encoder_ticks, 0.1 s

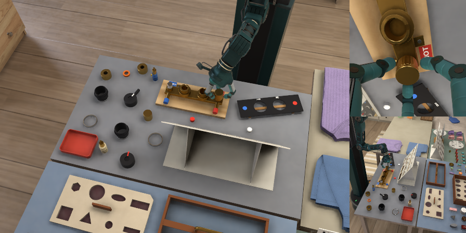R joints -3 -15 125 -23 -77 -144, 343 -26 73, 0 1 -100, -83 56 0, 44, tips 0 -30 152, 27 15 153, -26 15 152. Torso joints 773. Base. Camera 1197 226 1321, -46 -25 -85, -43 90 -3
2011,1876,3468,1785,1174,406,44,0,-30,152,27,15,153,-26,15,152,773,0,0,2048

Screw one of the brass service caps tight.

2011,1876,3468,1784,1174,409,43,0,-28,152,25,14,153,-25,14,152,773,0,0,2048
